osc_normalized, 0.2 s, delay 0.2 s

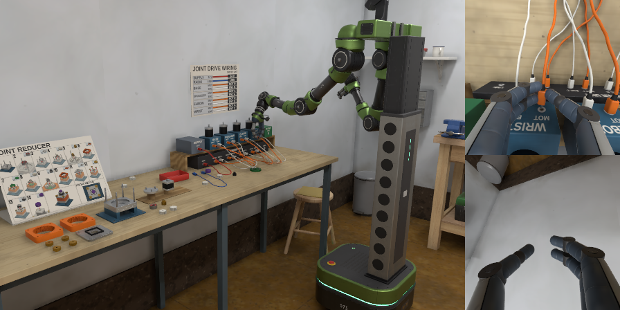R 493 -495 1170, 69 -41 -59, 34 91 -23, 25, tips 0 -21 145, 12 20 146, -12 20 146. L 695 177 949, 0 0 -100, 3 100 0, 6, tips 0 12 144, 12 -9 146, -12 -13 147. Base. Camera -945 2137 1443, 67 -71 -24, -73 -69 0

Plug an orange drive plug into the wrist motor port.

[-0.002, -0.001, 0.001, 0.000, 0.000, 0.000, 0.61, 0.000, 0.000, 0.000, 0.000, 0.000, 0.000, 0.000, 0.000, 0.000, 0.011, 0.001, -0.001, 0.000, -0.027, 0.001, 1.00, 0.000, 0.000, 0.000, 0.000, 0.000, 0.000, 0.000, 0.000, 0.000, 0.000, 0.000, 0.000]
